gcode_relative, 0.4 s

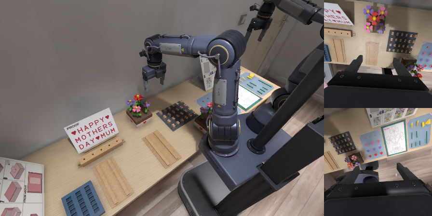R 401 -251 522, 0 0 -100, 0 -100 0, 110. L 424 360 376, 0 0 -100, 20 -98 0, 90. Base. Camera -189 653 924, 60 -34 -73, -45 -89 4

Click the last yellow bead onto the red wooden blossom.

T1 G91 G1 X0.4 Y0.2 Z-0.1
T2 G91 G1 X-0.3 Y0.3 Z0.8
